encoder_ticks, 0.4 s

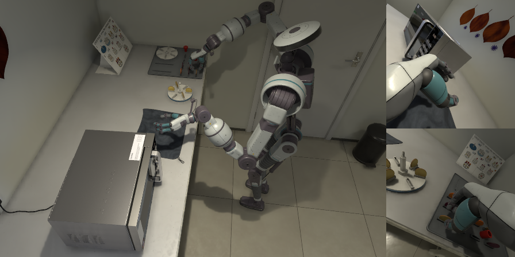R joints 122 57 -122 112 62 -44 54, 702 -239 73, 0 0 -100, 97 26 0, 30, tips 21 33 153, 34 83 155, 10 83 155. L joints 22 12 16 131 -19 -69 101, 648 481 191, 97 0 -26, 0 -100 0, 56, tips 21 -20 153, 34 -96 154, 9 -96 154. Torso joints 538. Base. Camera 40 1543 1439, 24 -64 -73, -93 -37 2
3438,2697,660,3322,2759,1544,2662,30,21,33,153,34,83,155,10,83,155,2294,2186,2233,3539,1837,1265,3202,56,21,-20,153,34,-96,154,9,-96,154,538,0,0,2048

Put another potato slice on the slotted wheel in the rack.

3419,2695,661,3318,2737,1552,2673,20,21,39,153,34,78,155,10,77,155,2294,2186,2233,3539,1836,1265,3202,56,22,-20,153,34,-97,154,9,-96,154,538,0,0,2048
